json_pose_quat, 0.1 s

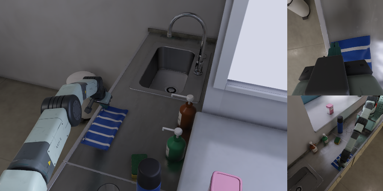R 748 110 23, 44 0 -90, -2 -100 -1, 2. Camera -155 -353 945, 73 22 -65, 30 -95 2
{"arm": {"position": [0.748, 0.110, 0.023], "rotation": [0.002, -0.975, 0.009, -0.223], "gripper": 0.002}}

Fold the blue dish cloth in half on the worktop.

{"arm": {"position": [0.749, 0.116, 0.042], "rotation": [0.002, -0.975, 0.008, -0.224], "gripper": 0.000}}
